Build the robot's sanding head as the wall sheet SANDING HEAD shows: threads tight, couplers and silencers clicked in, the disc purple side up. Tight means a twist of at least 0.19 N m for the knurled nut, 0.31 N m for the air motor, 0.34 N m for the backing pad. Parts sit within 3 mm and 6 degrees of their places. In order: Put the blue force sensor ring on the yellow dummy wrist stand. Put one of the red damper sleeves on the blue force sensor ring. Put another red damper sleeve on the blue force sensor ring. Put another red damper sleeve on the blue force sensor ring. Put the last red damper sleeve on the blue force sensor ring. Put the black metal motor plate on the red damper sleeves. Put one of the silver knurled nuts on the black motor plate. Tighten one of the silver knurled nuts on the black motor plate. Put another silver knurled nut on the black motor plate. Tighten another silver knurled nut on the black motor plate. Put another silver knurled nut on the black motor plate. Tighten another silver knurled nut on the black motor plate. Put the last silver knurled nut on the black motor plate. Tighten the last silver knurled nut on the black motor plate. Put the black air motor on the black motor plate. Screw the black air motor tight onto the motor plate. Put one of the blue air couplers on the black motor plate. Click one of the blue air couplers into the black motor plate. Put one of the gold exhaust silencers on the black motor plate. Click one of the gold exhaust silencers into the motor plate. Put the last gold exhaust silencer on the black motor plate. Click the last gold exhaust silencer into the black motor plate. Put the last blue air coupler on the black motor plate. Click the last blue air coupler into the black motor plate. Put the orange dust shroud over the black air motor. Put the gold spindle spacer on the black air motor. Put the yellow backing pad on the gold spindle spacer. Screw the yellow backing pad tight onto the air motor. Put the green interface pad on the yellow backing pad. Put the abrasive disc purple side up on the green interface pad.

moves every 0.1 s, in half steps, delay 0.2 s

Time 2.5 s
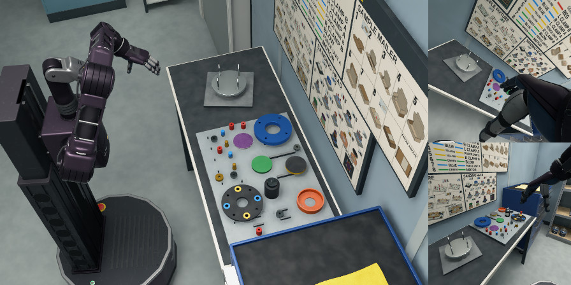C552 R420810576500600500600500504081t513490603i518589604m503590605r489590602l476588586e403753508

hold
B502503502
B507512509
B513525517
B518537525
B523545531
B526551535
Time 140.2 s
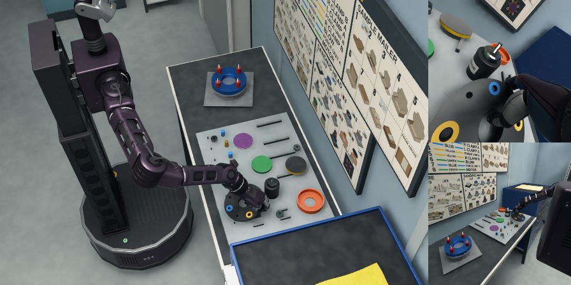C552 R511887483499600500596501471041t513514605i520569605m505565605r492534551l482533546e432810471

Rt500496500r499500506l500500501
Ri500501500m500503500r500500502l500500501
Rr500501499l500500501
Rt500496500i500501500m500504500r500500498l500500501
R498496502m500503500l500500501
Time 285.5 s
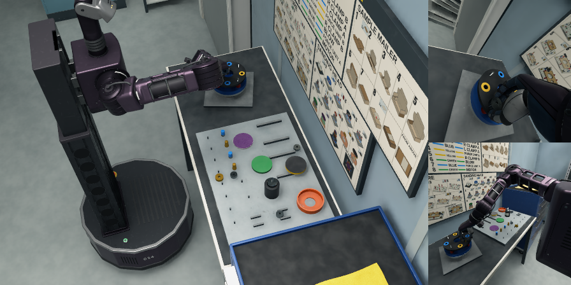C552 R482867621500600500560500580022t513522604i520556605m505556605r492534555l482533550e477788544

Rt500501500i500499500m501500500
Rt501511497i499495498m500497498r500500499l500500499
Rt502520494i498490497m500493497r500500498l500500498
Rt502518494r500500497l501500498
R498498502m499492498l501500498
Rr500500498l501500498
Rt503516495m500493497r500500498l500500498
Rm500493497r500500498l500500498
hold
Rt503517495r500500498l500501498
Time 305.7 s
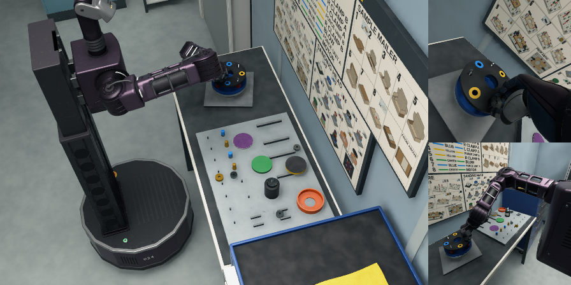C552 R481868619500600500598501519014t512525604i519555605m504548603r491536547l482535543e476792558

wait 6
Rm500495498
hold
hold
hold
Rt511527488i497484494m500496498
Rt505512497i499493498m500498499
Rt500499500i500501500m500501500
Rt500497500i501503500m500503500
Rt501496499i500505500m500505500
Rt502489500i500512500m500515501r500499503l500499503
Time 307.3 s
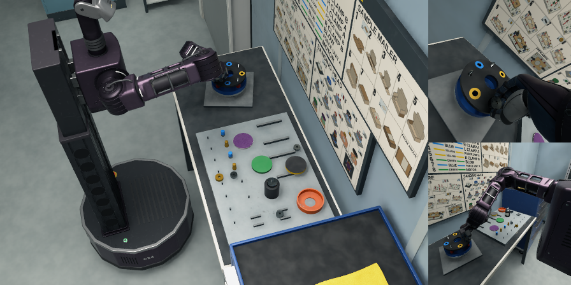C552 R481868620500600500598500519019t511522604i520556605m504550604r491536547l482535543e476792558

R498500504t502489500i500508500m501516501
Rt501493500i500504500r500498505l500498505
Rt500499500m501503500r500499503l500500503
Rl500500502
Rr500500502l501500501
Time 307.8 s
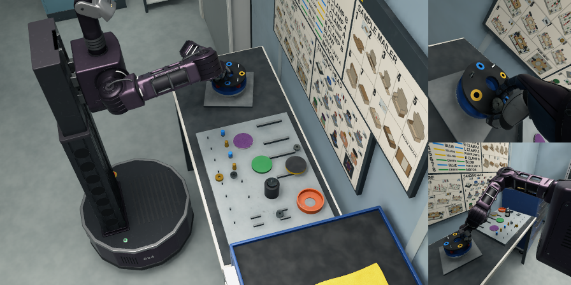C552 R481868621499600500598500519042t513511604i520566605m505567605r491534552l482533547e476792559

Rl500500501
Rr500500502l500500501
Rm500500501r500500502l500500501
Rr500500502l501499502
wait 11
R498490502
R498478500e494472501
R501464492e488452497
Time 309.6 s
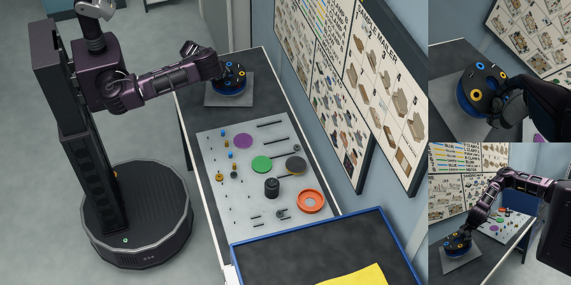C552 R481868620499600500598501519041t512512604i520566605m505566606r492534556l482532550e476792559

R502458480e492450481
R506466456500494500500e498464450
R512478431500490500500
R517490413500488500500
R518496407500486500500
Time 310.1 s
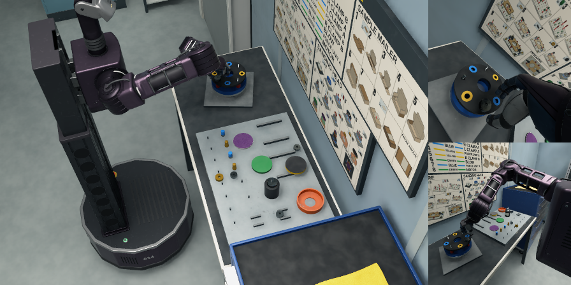C552 R483860614500600500598500521041t512512604i520566605m505566606r492534556l482532550e474782549

R516502405498486500500e497508385
R514502403498488500500e490510383
R512506401e482520382
R510510402500496500500e472536377
R508512404e464548379
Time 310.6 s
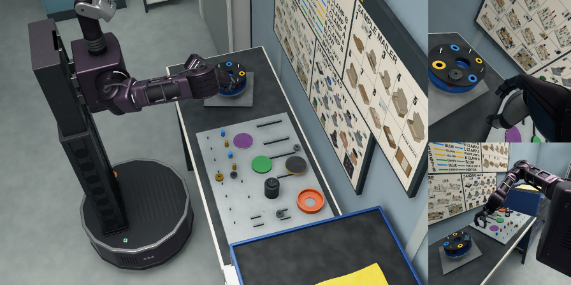C552 R487859590500600500595500532041t512512604i520566605m505566606r492534556l482532550e472783520

R508512406500498500500e452556380
R508512404e439560383
R508514402498498500500e429552392
R508512402e418546399
R508510404500498500500
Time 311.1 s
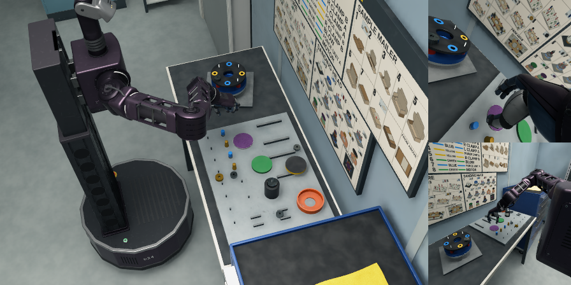C552 R489863565500600501594500534041t512512604i520566605m505566606r492534556l482532550e459797491

R508510404500498500500
R508510404
R510512404500498500500
R510512406
R507518410498498500500
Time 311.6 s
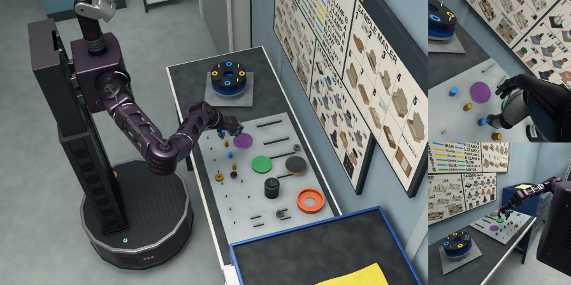C552 R491866540500600501593500536041t512512604i520566605m505566606r492534556l482532550e437805472

R507526418
R505538438
R504546456
R502548472
R501540482
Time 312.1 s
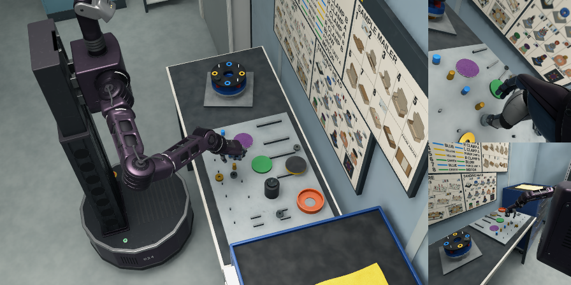C552 R493871521500600500593500537041t512512604i520566605m505566606r492534556l482532550e425809468

R501528490
R500518496
R498508500500500500500
hold
hold
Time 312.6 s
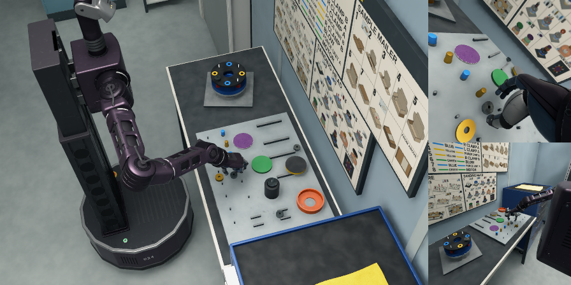C552 R494881516500600500593500537041t512512604i520566605m505566606r492534556l482532550e425809468

hold
hold
hold
R502500502
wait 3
R500500502
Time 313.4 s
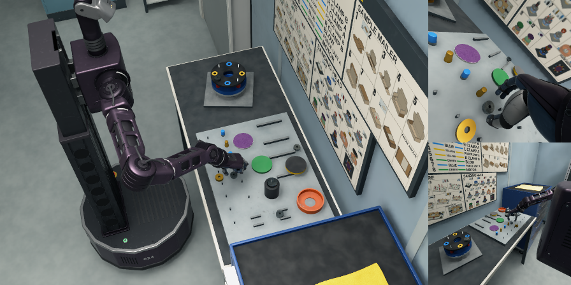C552 R494881516500600500593500537041t512512604i520566605m505566606r492534556l482532550e425809468

R500504504
R500510504
R500516504
R498518504
R498518502
R500516502
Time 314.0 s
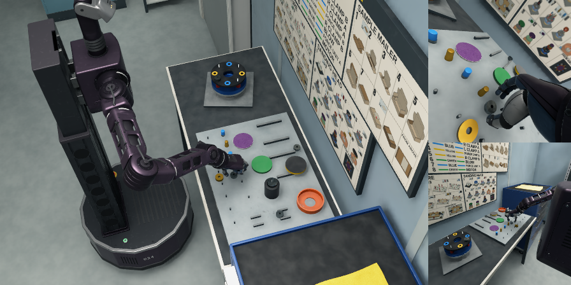C552 R494884516500600500593500537041t512512604i520566605m505566606r492534556l482532550e427809468

R500512502
R500508502
R500504502
hold
hold
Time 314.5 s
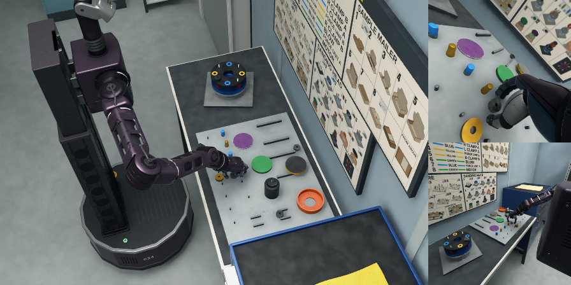C552 R494887516500600500593500537041t512512604i520566605m505566606r492534556l482532550e428809469

Rt500505500i500495500m500495500
hold
Rt500505500i500495500m500494500
Rt500504500i500495500m500494500
R498500502t500503500i500495500m500494500
Rt500504500i500495500m500494500
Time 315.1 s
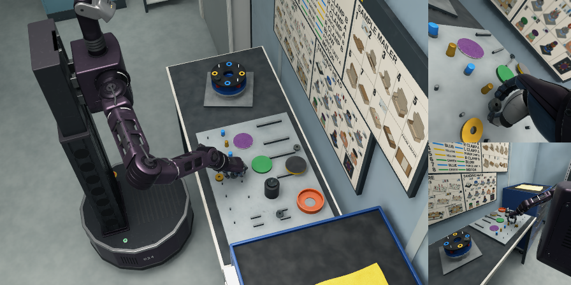C552 R494887516500600500593500537031t512517604i520561605m505561606r492534556l482532550e428809469

Rt500504500i500495500m500494500
Rt500504500i500495500m500494499
Rt500499500i500494500m500499499
Rt500504499i499498499m500498499l500500499
Rt501509498i499498499m500496499r500500497l500500498
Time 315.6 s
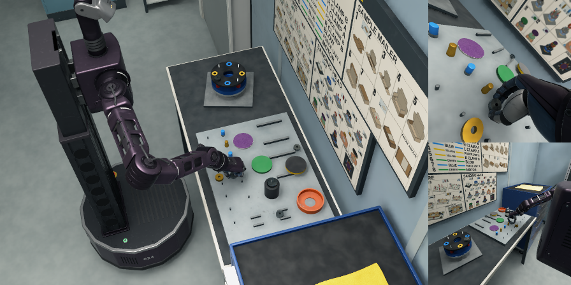C552 R494887516500600500593500537020t513520605i520553606m505553606r492534556l482532550e428809469

Rt501507499i499500499m500498499
Rt501507499i500498499m500497499l500500498
Rr500500498l500500498
R500498502t500506499i500497499r500500498
R500496502
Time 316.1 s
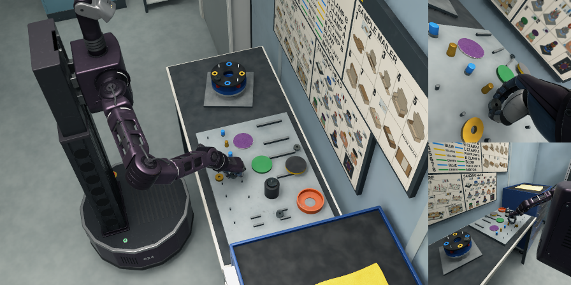C552 R494887516500600500593500537020t513521604i520554605m505553605r492534553l482533548e428809469

R500494502r500501499l500501499
R500490502
R500488502
R500488502
R500490502
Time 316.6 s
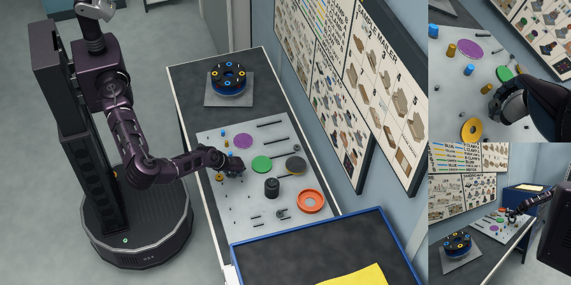C552 R494885516500600500593500537019t513521604i520553605m505553606r492535551l482534546e428809469

hold
R498494502
R498490504
R500478506
R499466508
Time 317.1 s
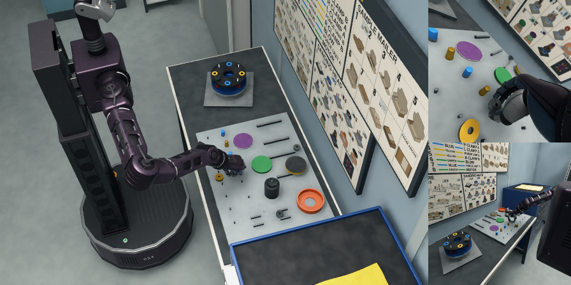C552 R494883516500600500593500537019t513521604i520553605m505553606r492535551l482534546e426809468

R499456514
R500452522
R501456532500496500500
R503466542500492500500
R502476554500490500500
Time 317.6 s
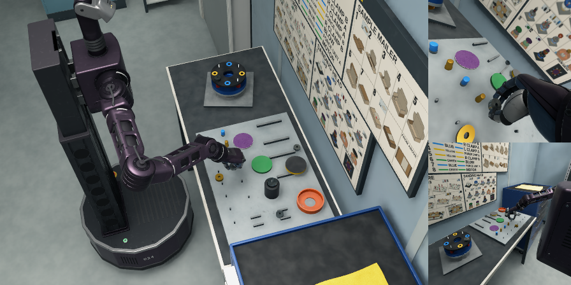C552 R494874520500600500593500537019t513521604i520553605m505553606r492535551l482534546e425809468

R501482560500490500500
R501486562500490500500
R501486562500490500500
R501486562500490500500
R501484562500490500500
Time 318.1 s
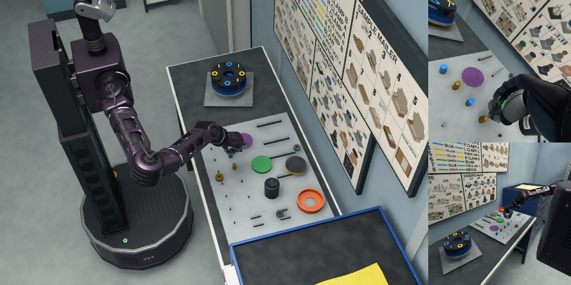C552 R494869533500600500589500545019t513521604i520553605m505553606r492535551l482534546e435806472

R501484562500490500500
R503484562500490500500
R503484562500490500500
R501484562500490500500
R501484564502490500500
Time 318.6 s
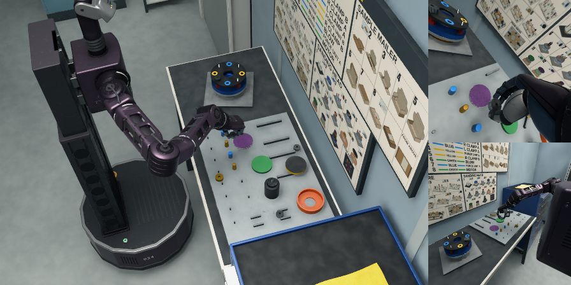C552 R495865549500600500585500552019t513521604i520553605m505553606r492535551l482534546e447804479

R501484564502490500500
R501486562500490500500
R501486562500488500500
R501486562500488500500
R501484562500490498500e536482547
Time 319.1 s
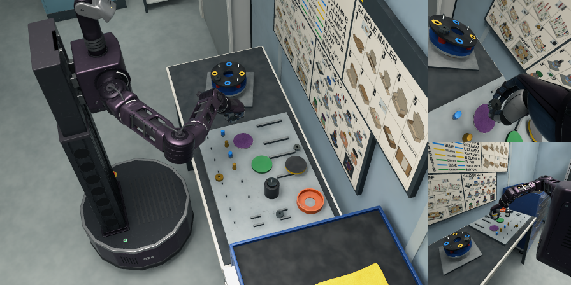C552 R496861563499600500581500559019t513521604i520553605m505553606r492535551l482534546e456802487

R503486562500490498500
R503488562500488500500
R503494562500486500500
R503496562500486500500
R503498562500484500500
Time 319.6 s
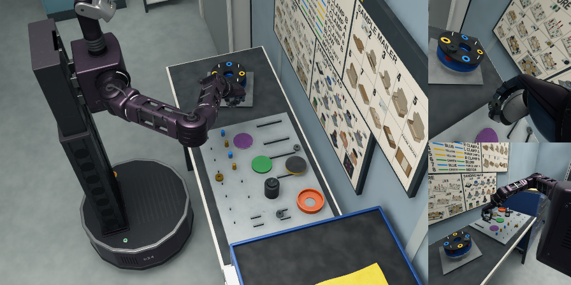C552 R497858580499600500574501568019t513521604i520553605m505553606r492535551l482534546e467798501

R505498565502484498500
R507498565502484498500
R507498565500484498500
R505498565500484500500
R505498563500484500500
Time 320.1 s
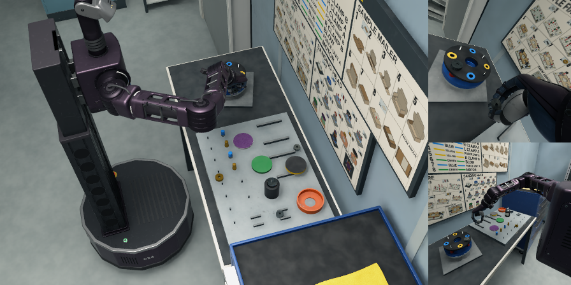C552 R499858596500600500564500577019t513521604i520553605m505553606r492535551l482534546e474798515

R505498563500484500500
R505500563500484498500
R503500562502484498500e510498555
R503498562502484498500
R505496563500484498500
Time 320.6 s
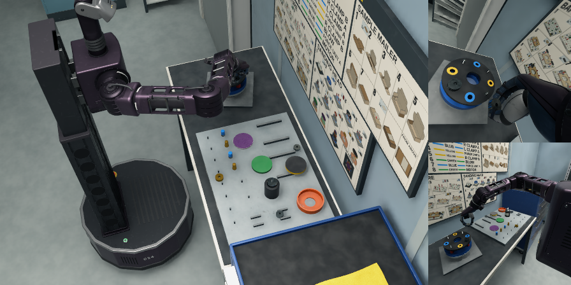C552 R501858612500600500552500586019t513521604i520553605m505553606r492535551l482534546e477798530

R507498563500484500500
R507500563500484500500
R505502563500484498500t500507498r500500499l500500499
R501504556500488498500t501508498l500501499
R500508550502492500500t501509498i499496499m500496499r500501498l500501499
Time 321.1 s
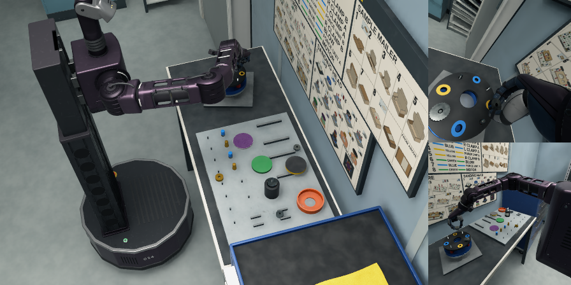C552 R503858628500600500539500592019t513521604i520553605m505553606r492535551l482534546e478800545

R499512540502496500500l500501499
R500514530500498498500
R498512522
R499508514
R497504508
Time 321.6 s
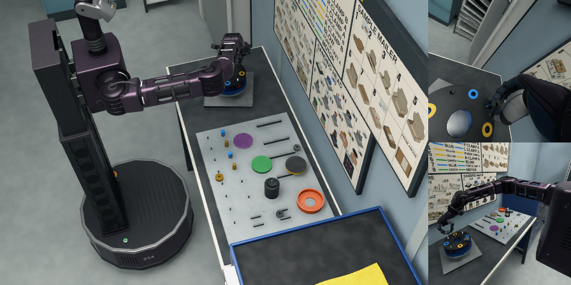C552 R503861639500600500534500594019t513522604i520554605m505553606r492535549l482535544e478804554

hold
hold
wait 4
R496498500
hold
hold
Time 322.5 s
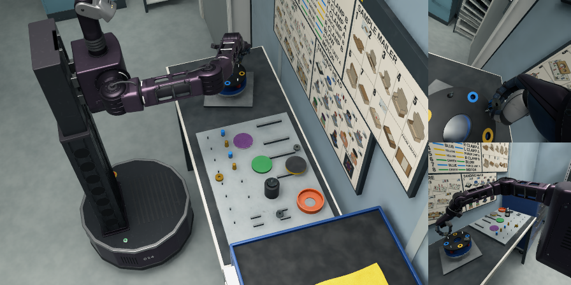C552 R503862640500600500534500594019t513522604i520554605m505553606r492535549l482535544e477804555

hold
R498500500
R498500498500500498500
R496502498499500494500
R496502498499500490500
R496502498
R498502498500500496500
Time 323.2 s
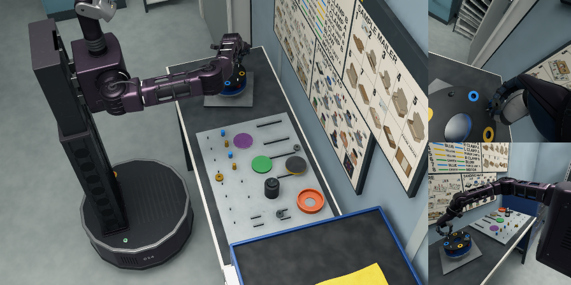C552 R503862640503600500534499594019t513522604i520554605m505553606r492535549l482535544e478803554

hold
hold
R498500502
hold
hold
hold
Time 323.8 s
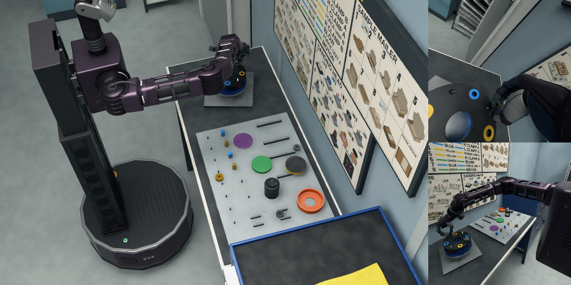C552 R503863639506600500534498594019t513522604i520554605m505553606r492535549l482535544e478803554

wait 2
R500500502
R500502504
hold
R498502502
R498504500
hold
Rt500507498i499497499
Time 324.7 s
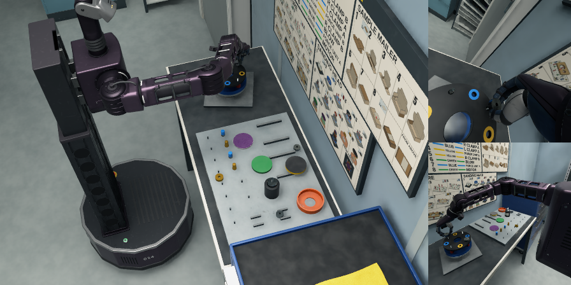C552 R503863640506600500534498594019t513522604i520554605m505553606r492535549l482535544e478804554

R498500502t500505499i499497500
Rr500500501l501499500
Rl501499501
Rm500497499
hold
